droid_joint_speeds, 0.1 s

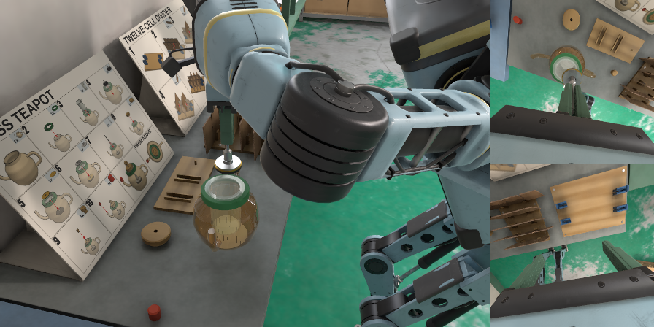R joints 6 128 32 111 124 -81 37, 434 -342 1072, 0 0 -100, 0 -100 0, 110. L joints 140 50 -96 113 -73 94 -108, 455 228 1026, 0 0 -100, 16 -99 0, 5. Torso joints 388. Base. Camera 283 830 1409, 19 -79 -58, -97 -23 0

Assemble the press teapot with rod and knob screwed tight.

[0.00, 0.01, 0.00, 0.00, 0.00, 0.00, 0.00, 0.00, -0.12, 0.18, -0.06, 0.06, -0.13, -0.11, 0.22, 1.00, -0.001, 0.000, 0.000, 0.00]
